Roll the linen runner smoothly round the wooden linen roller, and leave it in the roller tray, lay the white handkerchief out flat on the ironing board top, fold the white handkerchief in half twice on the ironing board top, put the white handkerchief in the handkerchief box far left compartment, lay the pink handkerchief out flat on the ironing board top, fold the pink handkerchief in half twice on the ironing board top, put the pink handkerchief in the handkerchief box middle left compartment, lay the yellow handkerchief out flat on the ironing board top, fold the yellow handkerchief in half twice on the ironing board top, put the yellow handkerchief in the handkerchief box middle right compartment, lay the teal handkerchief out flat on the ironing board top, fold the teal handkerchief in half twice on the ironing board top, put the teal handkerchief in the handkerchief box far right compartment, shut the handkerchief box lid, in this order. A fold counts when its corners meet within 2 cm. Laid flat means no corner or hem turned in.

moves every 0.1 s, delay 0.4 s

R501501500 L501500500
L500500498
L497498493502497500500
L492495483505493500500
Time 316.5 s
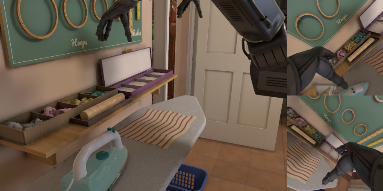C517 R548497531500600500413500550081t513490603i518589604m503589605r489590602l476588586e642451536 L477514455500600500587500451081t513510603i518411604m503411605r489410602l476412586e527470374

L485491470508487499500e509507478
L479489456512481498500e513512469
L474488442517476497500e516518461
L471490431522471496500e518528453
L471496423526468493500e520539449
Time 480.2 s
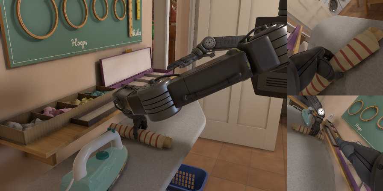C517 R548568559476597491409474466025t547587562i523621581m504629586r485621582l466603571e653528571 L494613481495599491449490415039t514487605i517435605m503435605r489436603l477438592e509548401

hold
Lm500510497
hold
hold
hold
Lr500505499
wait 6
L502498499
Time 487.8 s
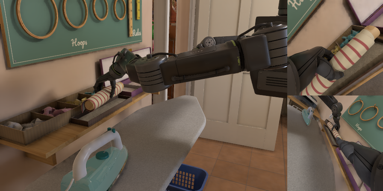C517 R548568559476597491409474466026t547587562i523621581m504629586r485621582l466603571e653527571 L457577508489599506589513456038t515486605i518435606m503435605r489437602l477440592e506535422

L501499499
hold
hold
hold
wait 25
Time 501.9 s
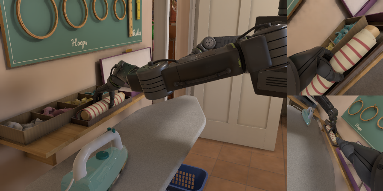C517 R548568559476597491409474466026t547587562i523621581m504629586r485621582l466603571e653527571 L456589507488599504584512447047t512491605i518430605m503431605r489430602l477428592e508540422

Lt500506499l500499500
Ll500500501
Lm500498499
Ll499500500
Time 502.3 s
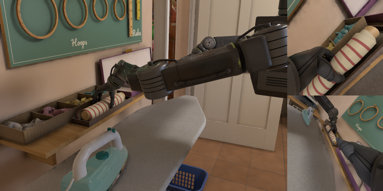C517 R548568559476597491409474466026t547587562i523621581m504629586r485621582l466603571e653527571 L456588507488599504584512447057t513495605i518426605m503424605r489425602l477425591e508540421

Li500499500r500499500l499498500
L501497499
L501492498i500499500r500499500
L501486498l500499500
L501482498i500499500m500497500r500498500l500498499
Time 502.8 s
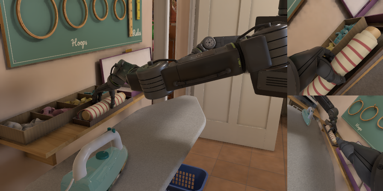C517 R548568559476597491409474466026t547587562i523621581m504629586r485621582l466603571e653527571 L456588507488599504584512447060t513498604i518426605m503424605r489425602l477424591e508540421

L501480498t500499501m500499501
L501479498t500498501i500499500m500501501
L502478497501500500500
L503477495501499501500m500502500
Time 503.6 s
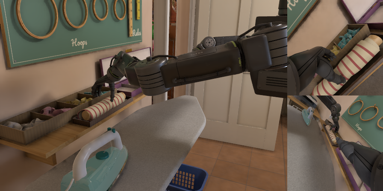C517 R548568559476597491409474466026t547587562i523621581m504629586r485621582l466603571e653527571 L456579506488599505584513447063t513499605i518424606m503423605r489423602l477422590e506537420

L504480486e496491484
hold
hold
hold
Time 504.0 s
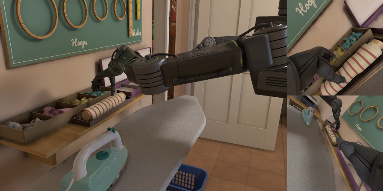C517 R548568559476597491409474466026t547587562i523621581m504629586r485621582l466603571e653527571 L457571503486599507585516450062t513498605i518424606m503423605r489423602l477422590e505535416

hold
L501500499
R501500499 L501499499
hold
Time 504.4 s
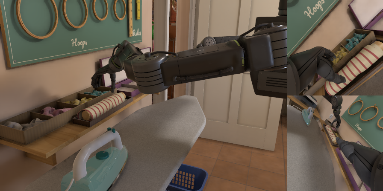C517 R548568559476597491409474466026t547587562i523621581m504629586r485621582l466603571e653528571 L458567500485599508586517451062t513498605i518424606m503423605r489423602l477422590e504533412

Re500506500 Le499505500
R501499499e500511500 Le499508500
Re500516501 Le498512500
Re500519501 Le498513501
Re499521501 Le498514501
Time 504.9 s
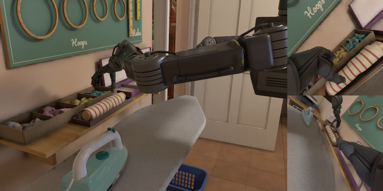C517 R548568559476597491409474466026t547587562i523621581m504629586r485621582l466603571e653528571 L458567500485599508586517451062t513498605i518424606m503423605r489423602l477422590e504533411

R500500499e499522501 Le498514501
Re498523501 Le498514502
R501501499e498522501 Le499514502
R501501499e498521501 Le499513502
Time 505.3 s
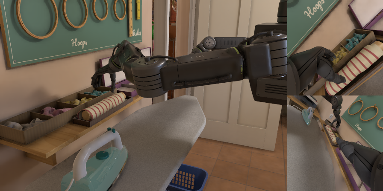C517 R548568559476597491409474466026t547587562i523621581m504629586r485621582l466603571e653531571 L458567500485599508586517451062t513498605i518424606m503423605r489423602l477422590e504536412

Re498518501 L501501499e499511502
Le499509502
hold
hold
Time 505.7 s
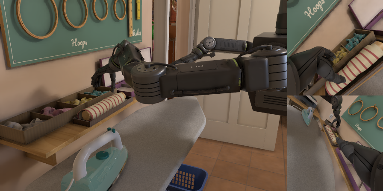C517 R548568559476597491409474466026t547587562i523621581m504629586r485621582l466603571e653538571 L458567500485599508586517451062t513498605i518424606m503423605r489423602l477422590e503540412

hold
hold
Ri500499501
Rt506496503i499497504m500499501
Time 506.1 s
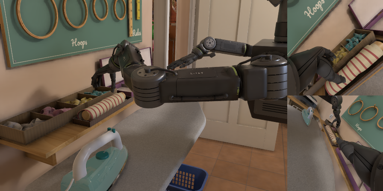C517 R548568559476597491409474466026t547587562i523621581m504629586r485621582l466603571e652543571 L458567500485599508586517451062t513498605i518424606m503423605r489423602l477422590e503543412

Rt518478514i498489511m500492507r501497503l501499501
Rt514452530i496479517m500480515r502489510l503496505
Rt490431538i496477516m500468516r504477516l505493508
Rt452423529i497481512m500469512r504478514l508488512
Ri499488506r502485508l507491508
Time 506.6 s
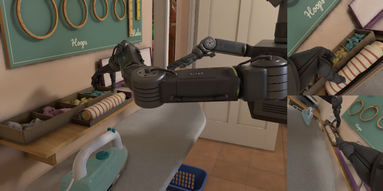C517 R548568559476597491409474466026t550585564i522619584m504628587r485621582l466603571e652543571 L458567500485599508586517451062t513498605i518424606m503423605r489423602l477422590e503543413

Rt467469501r501489505
Rl502496503
Rt495495498 L500500498t500501500i500501500m500501500r500501500l500501501
L493498489501499502500t500499500
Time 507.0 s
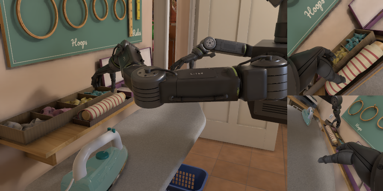C517 R548568559476597491409474466072t536509606i518594602m504594604r489599599l473594581e652544571 L458567500485599508586517451062t513498605i518424606m503423605r489423602l477422590e503543413

L485496477502498503500t500489500i500506500m500503500r500502500
L476494467502496504500t500499500i500501500m500501500
L471494462502496504500t500493500i500504500m500503500r500502500l500502501
L469495461502495504500t500502499i500499500m500501500
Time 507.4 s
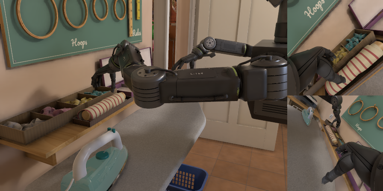C517 R548568559476597491409474466081t514490603i518590604m504589605r489591602l476589585e652544571 L458567500485599508586517451062t513499605i518424605m503424605r489423602l477422591e503543412

L469496461502496504500t500502499i500501500m500502500
L469497462502495504500t500502500r500502500l500501500
L469497462502496504500t500499500m500502500r500501500l500501500
L469498463502495504500t500495500i500501500m500501500r500502500l500501500e502498480
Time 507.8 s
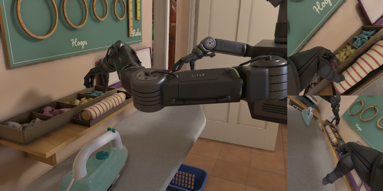C517 R548568559476597491409474466081t513489603i518590604m504589605r489591602l476588585e652544571 L451565491481598510586521454053t513493605i518428606m503426605r489425602l477424591e503543406

L469498465502496504500t500499500m500501500l500501500e502497482
L470498466502495504500t500497500i500502500m500502500r500502500l500502500
L470499467502495504500t500489499i500506499m500504499r500503500l500502500
L470501469502495504500t500499500i500499500m500501500
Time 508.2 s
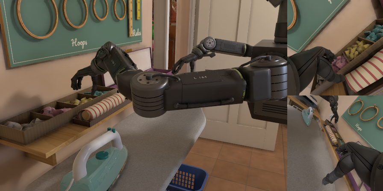C517 R548568559476597491409474466081t513489603i518590604m504589605r489591602l476588585e652544571 L441564480477597511587526459053t513494605i518428606m503428605r489426602l477426592e503544399

L470503470501495504500t500493500i500504500m500503500r500502500l500502500
L472504472501496504500t500504500i500499500m500501500
L474504473501495503500t500502500i500501500r500502500
L475505474501495503500i500501500
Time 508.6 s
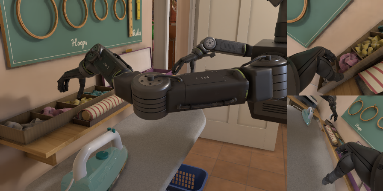C517 R548568559476597491409474466081t513489603i518590604m504589605r489591602l476588585e652543571 L431563470473595512588530464043t513487604i518432605m503431605r489429602l477428592e504543394

L476507475501495503500t500501500m500501500l500501500
L476510475500495503500t500496500i500502500r500502500
L476511476501496503500t500499500r500501500
L476512477501495503500t500496500i500502500r500502500l499502500
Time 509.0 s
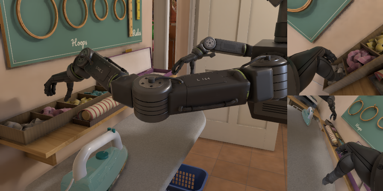C517 R548568559476597491409474466081t513489603i518590604m504589605r489591602l476588585e652543571 L422564461469594511589533468044t513488604i518431605m503432605r489431602l477430592e504544392

L477512479501495503500t500501500i500501500m500502500
L483509484
L490506490t500501500
hold
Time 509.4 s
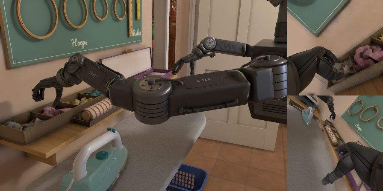C517 R548568559476597491409474466081t513489603i518590604m504589605r489591602l476588585e652543571 L414567454466593511589536473041t513487604i518433605m503433605r489433602l477431592e504545391

hold
hold
hold
L497506507
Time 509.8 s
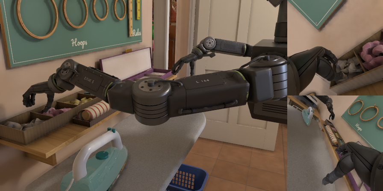C517 R548568559476597491409474466081t513489603i518590604m504589605r489591602l476588585e652543571 L409570449464593510590538477040t513487604i518434605m504435605r489434602l477432592e504546393

L494512514499500499500
L491517518499500498500
L491519519499500498500
L492518517499500498500
R501501499 L494517514499500498500
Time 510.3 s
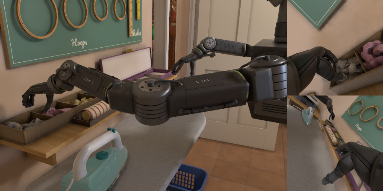C517 R548568559476597491409474466081t513489603i518590604m504589605r489591602l476588585e652543571 L408570450464593510590538477040t513487604i518434605m504435605r489434602l477432592e504546393

L495516511
L495516507
L496515505
L496515504
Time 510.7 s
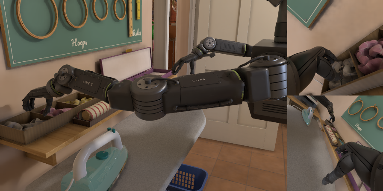C517 R548568559476597491409474466081t513489603i518590604m504589605r489591602l476588585e652543571 L405576456466594509591535476040t513487604i518434605m503435605r489434602l477432592e503547402

L497514503
L498514502
L499513502
L499512501
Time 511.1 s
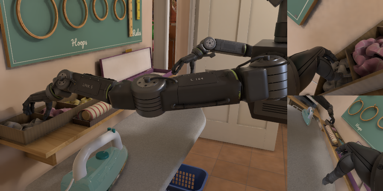C517 R548568559476597491409474466081t513489603i518590604m504589605r489591602l476588585e652543571 L403581458467594508591534476040t513487604i518434605m503435605r489434602l477432592e503548409

hold
hold
L501502499
hold
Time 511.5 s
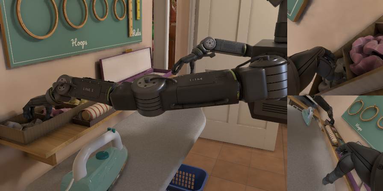C517 R548568559476597491409474466081t513489603i518590604m504589605r489591602l476588585e652543571 L402585459467594508591534476040t513487604i518434605m503435605r489434602l477432592e504549413

hold
hold
hold
Lt500497500i500503500m500503500r500504500l500504500
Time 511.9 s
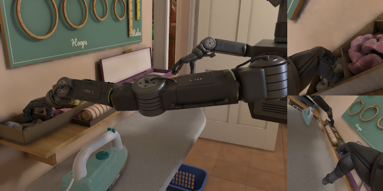C517 R548568559476597491409474466081t513489603i518590604m504589605r489591602l476588585e652543571 L402586459467594508591534476040t513487604i518434605m504435605r489434602l477432592e504550415

Lt500496500i500502500m500501500r500506500l500506500
Lt501486498i500507499m500503500
Lt500499500i500501500m500501500l500502500
Lt501490498i500506499m500504500r500504500l500503500
Lt499504501i500500501m500502501r500499500l500499500
Lt500495499i500503500m500501500r500503500l500503500
Lt501486497i500508499m500504499r500503500l500504500
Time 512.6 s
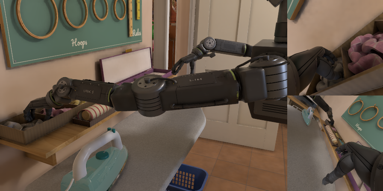C517 R548568559476597491409474466081t513489603i518590604m504589605r489591602l476588585e652543571 L402586459467594508591534476033t513482604i518437605m504437605r489439602l477438592e504550415

Lt502474491i500514496m500507498r500505500
Lt503475490i500514496m500508498l500504500
Li500510496m500507498r500504500l500504500
Li499510497m500506499r500504500l500504500
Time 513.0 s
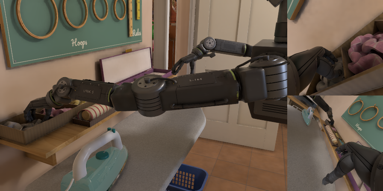C517 R548568559476597491409474466081t513489603i518590604m504589605r489591602l476588585e652543571 L402586459467594508591534476026t513478604i517440605m504439605r489440602l477439592e504550415

Lt501489495r500504500l500504500
Lt501488494i499512496m500504499r500503500
Lt502487494i500513496m500504499r500503500l500503500
hold
